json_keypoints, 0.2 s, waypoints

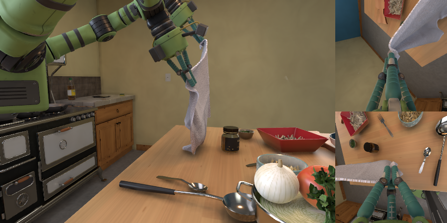R 481 -237 259, 50 -11 -86, -39 -92 -11, 5. L 687 -9 427, 64 -21 -74, -77 -23 -59, 4. Camera 121 -745 271, 48 86 -15, 87 -49 0
{"right": {"points": [421.6, -223.4, 362.7, 486.2, -225.2, 260.8, 476.6, -248.2, 258.1]}, "left": {"points": [610.6, 16.2, 515.9, 677.7, -11.6, 419.7, 696.2, -6.0, 433.9]}}

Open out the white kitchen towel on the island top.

{"right": {"points": [421.3, -229.0, 397.2, 483.3, -234.9, 293.9, 474.6, -257.0, 292.7]}, "left": {"points": [623.7, 22.1, 502.6, 694.8, -3.8, 408.9, 709.4, -5.2, 422.5]}}
